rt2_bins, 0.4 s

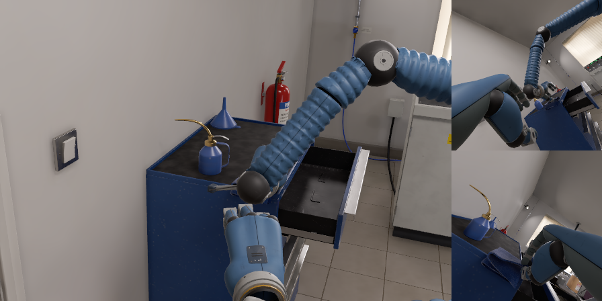R 711 -283 198, 0 -64 -77, 0 -77 64, 37, tips 27 63 197, 38 87 196, 7 164 199, -22 164 194. L 634 169 247, 33 -70 -64, -27 58 -77, 66, tips 26 -29 198, 37 -120 200, 7 -121 199, -22 -121 194. Camera 411 1042 840, 30 -88 -37, -94 -33 4

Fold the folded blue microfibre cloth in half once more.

0 128 129 128 124 128 129 219 128 128 128 128 128 128 128 128 128 128 128 128 128 128 128 128 128 128 145 128 128 128 128 128 128 128 128 128 128 128 128
